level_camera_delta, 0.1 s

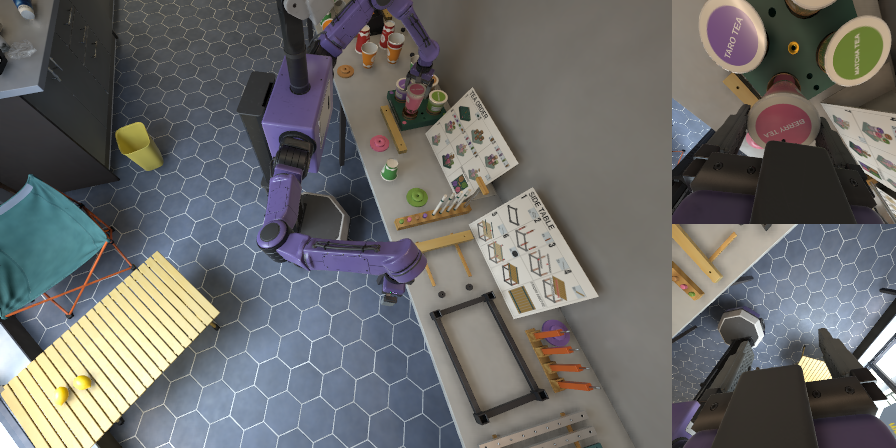R 141 832 195, 0 100 0, -17 0 -99, 94. L 377 1071 1165, 0 100 0, 85 0 -53, 91. Base. Camera 1264, 0 91 41, 100 0 0

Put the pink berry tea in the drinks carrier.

R499500499 L500523501500500500492 B500500500
